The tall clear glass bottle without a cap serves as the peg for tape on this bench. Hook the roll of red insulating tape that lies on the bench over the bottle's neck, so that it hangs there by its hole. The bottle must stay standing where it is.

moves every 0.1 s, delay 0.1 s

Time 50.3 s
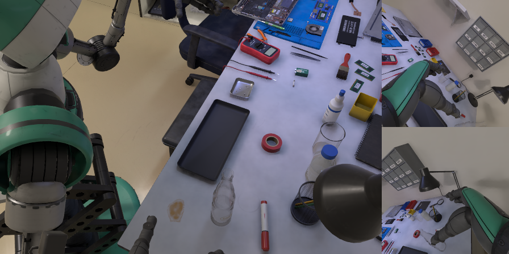C552 R496629296547541578586496450096t515488623i521606624m504606625r487607622l472604602e418688284 L504627446541525413411492455096t515512623i521394624m504394625r487393622l472396602e423690479

hold
Lm500502500
Li498500500m500519499r500511501l500502501
Li496500500m500544485r500542494l502524507
Li495500500m502554462r502563467l506554496
Lm502540457r503550448l507560468
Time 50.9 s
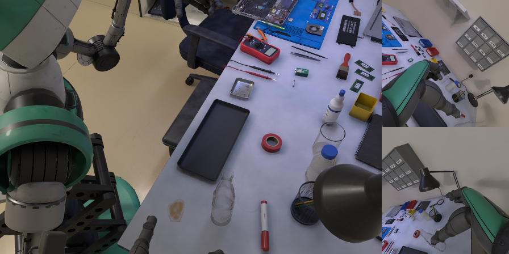C552 R496629296547541578586496450096t515488623i521606624m504606625r487607622l472604602e418688284 L504627446541525413411492456085t515512623i518395624m504429617r487424619l473412608e423690479

Li498500500m502516470l505537455
Ll501510466
Lm500501494l500500486
Lm500500496r500499495l500499494
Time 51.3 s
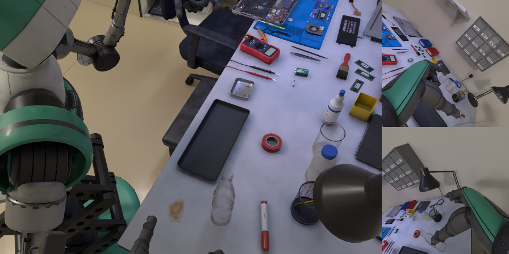C552 R496629297547541578586496450096t515488623i521606624m504606625r487607622l472604602e418688284 L504627446541525413411492456072t515512623i515395624m506456578r490461571l479462564e423690479

L504505499501500500500t500499500m500500497
L511514496503501500500
L519524493505502501500t500496501i500504501m500500499
L525533491506502502500t500499501i500502501
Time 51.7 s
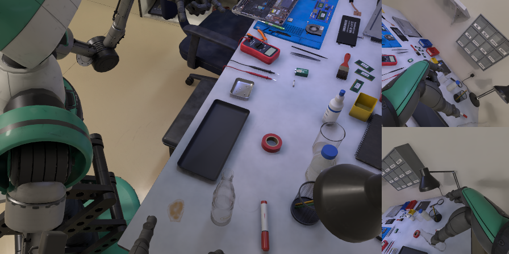C552 R496629297547541578586496450096t515488623i521606624m504606625r487607622l472604602e418688284 L507631445540528413410493456070t515511623i515395624m506456575r490460566l479461560e423691478

L529538490507503501500
L531541490508503501500t500499501i500502501
L532542489508503501500t500499500i500501500
L532542489508502502500
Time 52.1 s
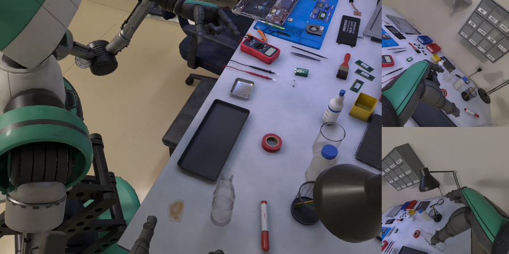C552 R496629297547541578586496450096t515488623i521606624m504606625r487607622l472604602e418688284 L519647441536538415409496460068t515510624i515398625m506456574r490460566l479461560e422693476

L532542488508502502500
L532542488508502501500t500499500i500498499
L533541487507502501500t500499501
L533541487507502501500
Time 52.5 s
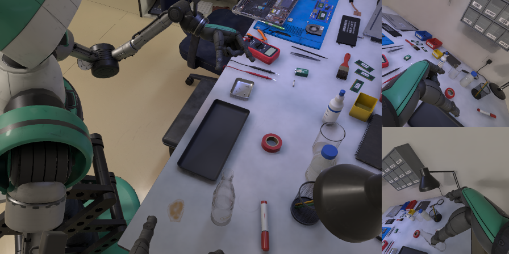C552 R496629297547541578586496450096t515488623i521606624m504606625r487607622l472604602e418688284 L532665436531548418407498463064t515509624i516402626m506456574r490460566l479461560e425693472

L532541485507502501500t500497501i500498499
L532540483507502501500t500492502i500504501m500500498r500500498l500500498e515494493
L531538481506501501500t500499500i500497499m500501500r500500499l501500500e516491495
L530536480504500501500t500493501i500504500m500500499r500500499l500500499e517489497
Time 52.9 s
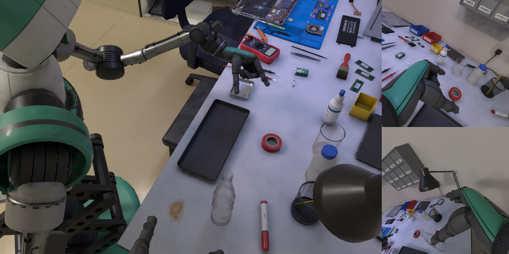C552 R496629296547541578586496450096t515488623i521606624m504606625r487607622l472604602e418688284 L546683430527556422406500467057t515503625i516406627m506456573r490460565l479461559e431692468

L527533480503500500500t500502499i500495498m500500501r500500501l500500501e517486499
L524529481502499500500t500497501i500499500l500499500e517485500
L520522485502499500500t500489501i500506500m500500498r500499498l500500498e515487497
L516518487t500502499i500495498m500500501r500500501l501500500e513492491
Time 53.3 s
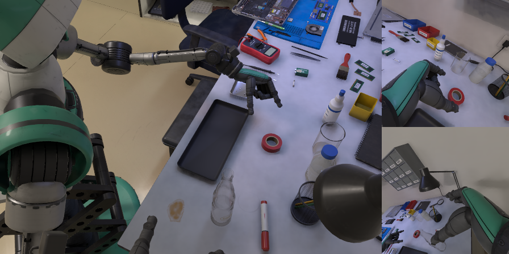C552 R496629297547541578586496450096t515488623i521606624m504606625r487607622l472604602e418688284 L557696422526559424406500467055t515502626i516407627m506456574r490460566l479460559e438686468

L511511492501499500500t500494500i500503500m500500499r500500499l501500500
L505505496t499509498i499491498m500500502r500500501l500500502
Lt500506499m500500501r500500501l500500501
hold
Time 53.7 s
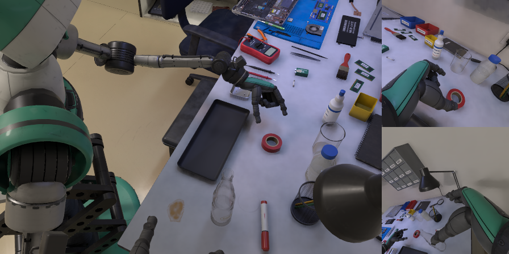C552 R496629296547541578586496450096t515488623i521606624m504606625r487607622l472604602e418688284 L560701419527560425406500467054t515500625i515406626m506456574r490460565l479461559e441684465

hold
hold
L500507492502500501500t500498500i500503500
L501515484503500501500t500496500i500504500
L502521479504500502500
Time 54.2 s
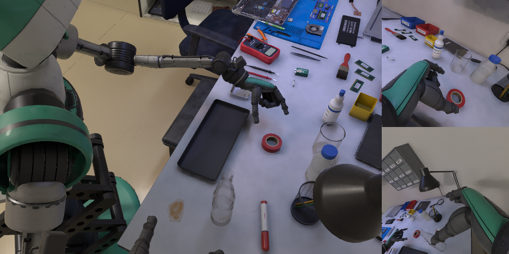C552 R496629297547541578586496450096t515488623i521606624m504606625r487607622l472604602e418688284 L560701418527561425406500466059t515504625i515403626m506456574r490460566l479461560e442684464

L502523479504500502500t500492501i501508501m500500499r500500499l500500499
L502522482503500501500t500500499i500501500m501500500r499500500l500501500
L502521487t500494500i500506500m500500499r500500499l500500499
L502517492t500503499i500496499m500500501r500500501l500500501
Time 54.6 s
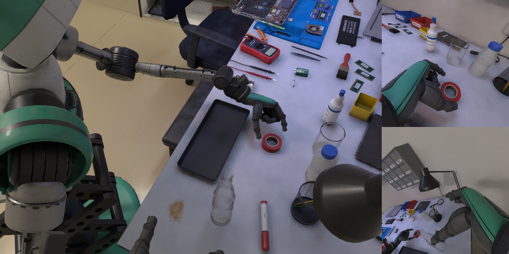C552 R496629296547541578586496450096t515488623i521606624m504606625r487607622l472604602e418688284 L561711410525565428406500467049t515497625i515410626m506456574r490460566l479461559e444685458

L502513494
L501507497
hold
Lr500500499l500500499
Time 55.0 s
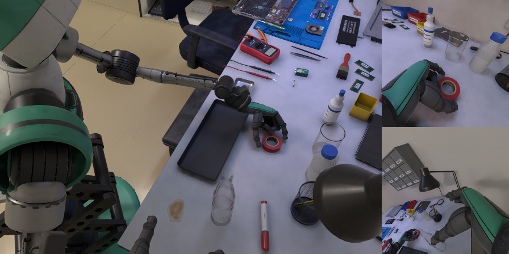C552 R496629297547541578586496450096t515488623i521606624m504606625r487607622l472604602e418688284 L562716407525565429406500467053t515500624i515407625m506456575r490460567l479461560e444685455

hold
Lt500496500i500504500
Lt500490500i500510500
Lt500487500i500513500
Lt500488500i500513500
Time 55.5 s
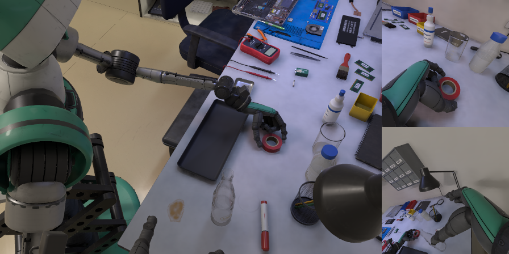C552 R496629297547541578586496450096t515488623i521606624m504606625r487607622l472604602e418688284 L562716407525565429406500467043t515494624i515413625m506456575r490460566l478461559e444685455

Lt500498500i500502500m500500499
Lt500493500i500507500m500500498r500500499l501500499
Lt500486499i501514499m500500497r500500497l501500497
Lt501483498i502517498m500500497
L500498500t501481498i502518498m500500497r500500497l501500497
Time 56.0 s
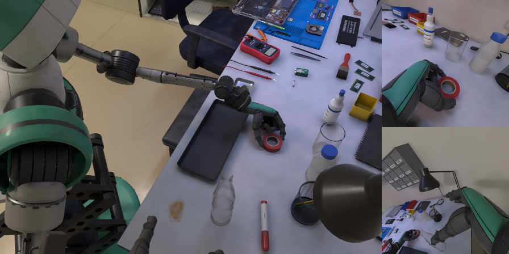C552 R496629296547541578586496450096t515488623i521606624m504606625r487607622l472604602e418688284 L562716407525565429406500466037t515489624i515418625m506456572r490460564l479461557e444685455

L500488499i501519498m500500497r500500497
L499475498499500499500m500500497l501499498
L498461496498500499500m500500497r500500497l500500498
L497452494
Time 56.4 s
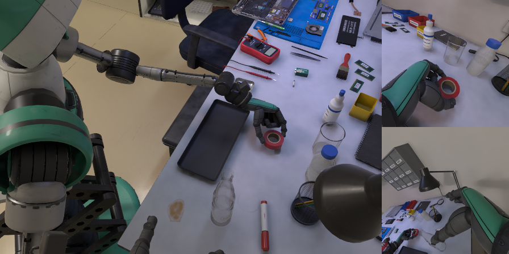C552 R496629297547541578586496450096t515488623i521606624m504606625r487607622l472604602e418688284 L562710407526565428406500466036t515489624i515419626m506456568r490460561l479460555e444685456

L494447488498500499500m500500497r500499497l500500498e505493506
L492447483497500499500e506492506
L489449479497501499500m500500497e508487509
L488449476498501499500m500499498r499499499l500499499e509486506
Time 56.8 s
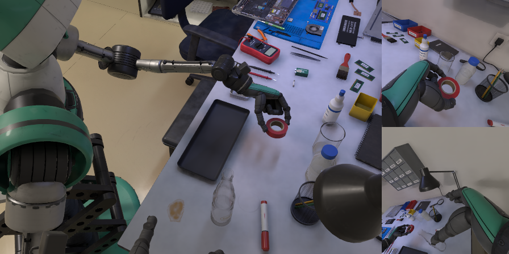C552 R496629297547541578586496450096t515488623i521606624m504606625r487607622l472604602e418688284 L559688401527562426406500466036t515489624i515419626m506456565r491459558l479460552e446683458

L487451474498501499500e511483504
L486453472497501500500e512482502
L486453471m500499499r500499499l500499499e512483498
L484455468498500499500e512486491
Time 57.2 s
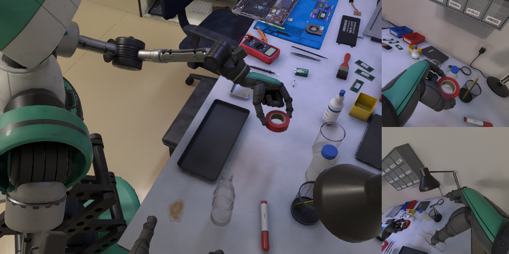C552 R496629296547541578586496450096t515488623i521606624m504606625r487607622l472604602e418688284 L553668390527559424406500467037t515489624i515419626m506455563r490459557l478459552e450676460

L483458465e512486487
L481463462499501500500e513479491
L479473458501501501500e514474494
L478483456502501501500e514470496
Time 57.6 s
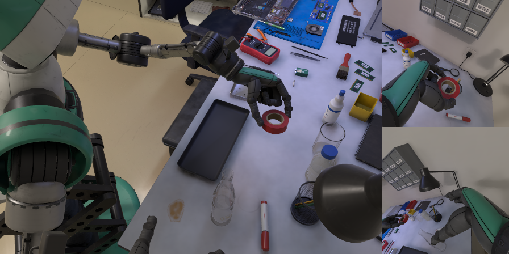C552 R496629296547541578586496450096t515488623i521606624m504606625r487607622l472604602e418688284 L546652375527558423406500467037t515489624i515419626m506454563r490458556l478459551e455669456

L479494458503501501500e512471496
L482501463503501501500e510473495
L485503470503501501500e508477494
L488502477e506481494
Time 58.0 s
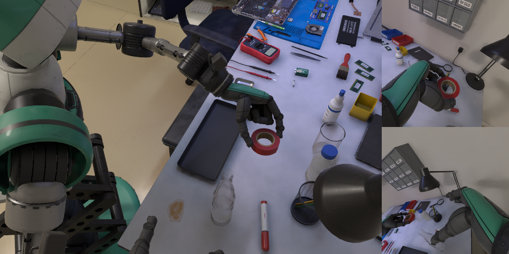C552 R496629296547541578586496450096t515488623i521606624m504606625r487607622l472604602e418688284 L538650358525562425405500468037t515489624i515419626m506454563r490458556l478459551e460657454

L493501488501500500500e503488497
L497500496
hold
hold
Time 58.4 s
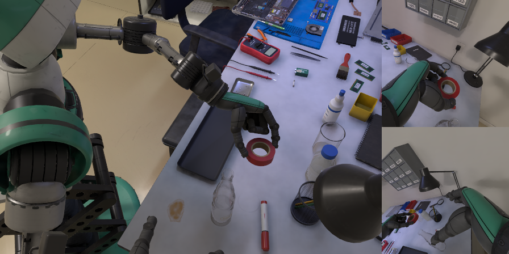C552 R496629296547541578586496450096t515488623i521606624m504606625r487607622l472604602e418688284 L535651354525563426405500468037t515489624i515419626m506454563r490458556l478459551e462652453

L490500495501500501500e501494502
L479501490e502487504
L470501487502500501500e502480506
R499499500 L468501487e502476505
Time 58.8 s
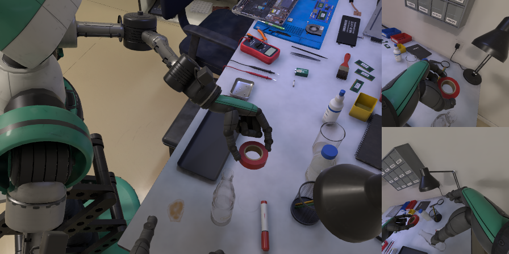C552 R496629296547541578586496450096t515488623i521606624m504606625r487607622l472604602e418688284 L530652351525564427405500468037t515489624i515419626m506454563r490458556l478459551e462650453

L471503488e502476503
L477506490501501501500e502481501
L486509494e501488501
L494511497e500494501
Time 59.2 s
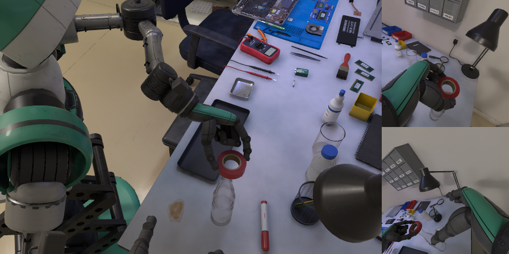C552 R496629297547541578586496450096t515488623i521606624m504606625r487607622l472604602e418688284 L518654347524565428405500468037t515489624i515419626m506454563r490458556l478459551e463641455

L499512500e499499501
L500512500
L500512500
L500514500
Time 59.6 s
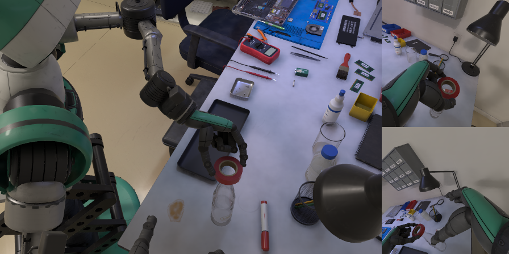C552 R496629297547541578586496450096t515488623i521606624m504606625r487607622l472604602e418688284 L518659346523565428405499469037t515489624i515419626m506454563r490458556l478459551e463640455

L500515501
L500516501
L500517500
L499518500
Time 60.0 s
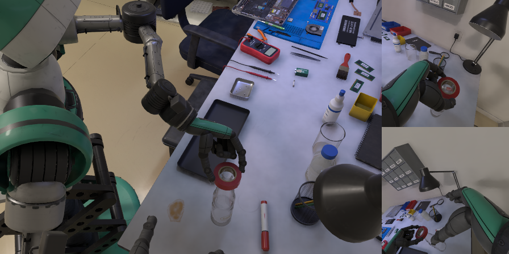C552 R496629297547541578586496450096t515488623i521606624m504606625r487607622l472604602e418688284 L518665347523565428405499469037t515489624i515419626m506454563r490458556l478459551e462644456

L499515500
L500513500
L500507500
hold
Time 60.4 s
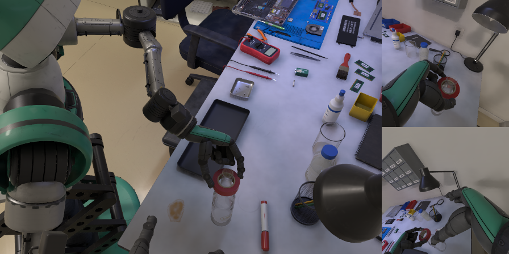C552 R496629297547541578586496450096t515488623i521606624m504606625r487607622l472604602e418688284 L518672346523565428405499469037t515489624i515419626m506454563r490458556l478459551e462647456

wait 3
L500500500t502486499i502514499r500499500
Lt500495500i500505500
Lt500501500i500499500r500501500
Lt500501500r500501500
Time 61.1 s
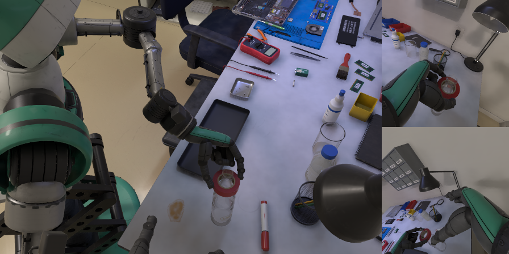C552 R496629297547541578586496450096t515488623i521606624m504606625r487607622l472604602e418688284 L518672346523565428405499469038t515490624i515418626m506454563r490457556l478459551e462648456

Lt500502500i500498500
Lt500502500i500498500
Lt500505500i500494500m500501502r500500501l500501501
Lt500505500i500494500m500502506r500502503l501502503
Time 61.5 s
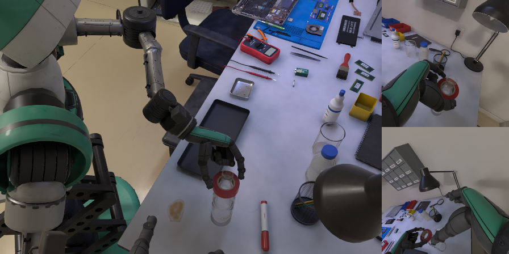C552 R496629297547541578586496450096t515488623i521606624m504606625r487607622l472604602e418688284 L518672346523565428405499469042t515492625i515415626m506454563r490458556l478459551e462648456

Lm500502507r500501506l501502505
Lm500501507r500501504l500501503
L499499502t500504500i500496500m500500505r500500503l500500502
L497496510t500505500i500495500m500500504r500500502l500500502
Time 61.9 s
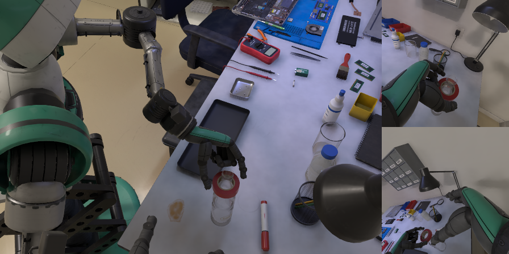C552 R496629297547541578586496450096t515488623i521606624m504606625r487607622l472604602e418688284 L518672346523565428405499469048t515497625i514410626m506457571r490460561l478461555e462648456

L494492520r500500502
L491486529500499499500t500504500i500497500r500500502
L490482535499499499500t500503500i500497500r500500502l500500502
L493477536497500499500r500500502e487493536
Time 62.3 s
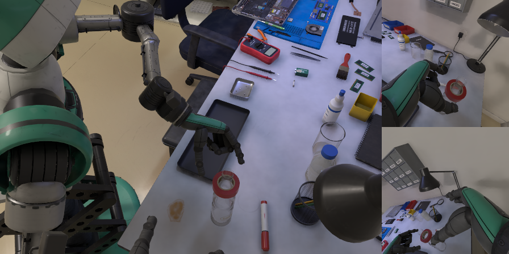C552 R496629297547541578586496450096t515488623i521606624m504606625r487607622l472604602e418688284 L515668355525565428405500468057t515503625i514404626m506457574r490460564l478461557e460648463

L496475534496500499500t501502500i501498500e486492534
L498475530496500498500r500500501l501500501e486493529
L499478525496500498500t500502500i500498500e486495524
L500482520497500499500
